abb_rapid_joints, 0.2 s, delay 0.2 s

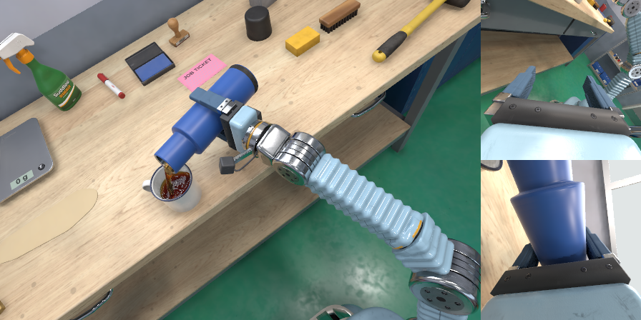R joints -31 20 -8 60 -17 18 94, 680 -81 1021, 94 33 0, 2 -6 100, 78. L joints 2 -19 -21 97 44 86 121, 367 300 848, 48 -80 -36, -67 -60 43, 94. Torso joints 133. Camera 268 4 1487, 49 -14 -86, -56 -81 -18
T_ROB_R: MoveAbsJ [-31.1,19.6,-7.8,59.7,-17.3,18.1,94.4], vmax, fine, tool0;
T_ROB_R: g_MoveTo 78.5;
T_ROB_L: MoveAbsJ [2.0,-19.0,-21.4,97.1,43.7,85.7,121.4], vmax, fine, tool0;
T_ROB_L: g_MoveTo 94.0;
Set_torso [132.7];

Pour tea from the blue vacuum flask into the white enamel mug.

T_ROB_R: MoveAbsJ [-31.2,19.8,-7.8,59.3,-17.6,18.4,94.0], vmax, fine, tool0;
T_ROB_R: g_MoveTo 56.0;
